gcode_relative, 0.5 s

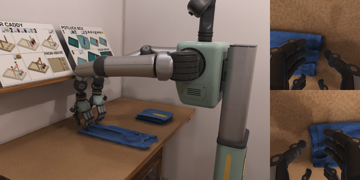R 676 -15 851, 2 9 -100, -100 0 -2, 36, tips 0 -28 144, 23 26 146, 0 26 146, -23 26 146. L 676 98 851, 2 -9 -100, 100 0 2, 37, tips 0 28 145, 23 -26 147, 0 -26 147, -23 -26 147. Base. Camera -198 1138 1363, 45 -86 -22, -88 -47 4

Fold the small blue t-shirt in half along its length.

T1 G91 G1 X-0.8 Y-0.1 Z-5.9 A-0.5 B0.2 C0.0 S36.4
T2 G91 G1 X0.1 Y0.6 Z-6.0 A0.1 B0.5 C0.0 S36.7
